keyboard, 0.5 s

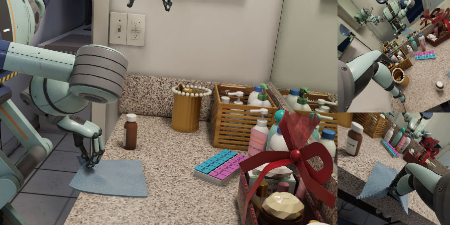R -168 470 943, 16 99 -1, 99 -16 -5, 0, tips 14 38 125, 21 51 126, 4 52 126, -13 47 122. L -55 86 1269, 0 100 0, -100 0 6, 96, tips 15 12 123, 21 -106 124, 4 -106 125, -13 -107 122. Camera 514, 3 32 95, 100 -8 0

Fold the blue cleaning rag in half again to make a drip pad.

R> a9 f18 l1
